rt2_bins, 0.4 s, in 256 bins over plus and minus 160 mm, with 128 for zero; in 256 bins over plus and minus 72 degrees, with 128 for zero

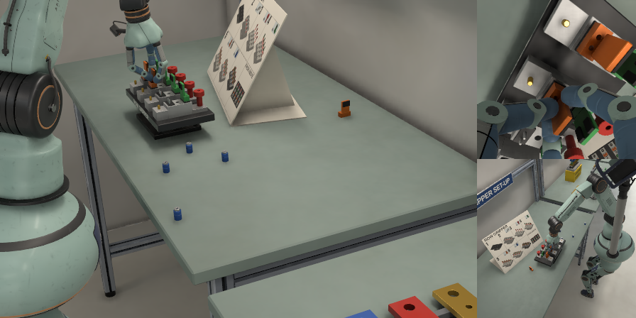R 331 380 119, 13 2 -99, 99 4 13, 11, tips 0 -7 141, 17 4 145, -16 3 145. Base. Camera -128 -1337 724, 33 84 -43, 92 -39 -6

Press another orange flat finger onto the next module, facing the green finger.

0 128 128 127 128 128 128 219 128 123 130 143 133 134 113 133 134 128 128 128
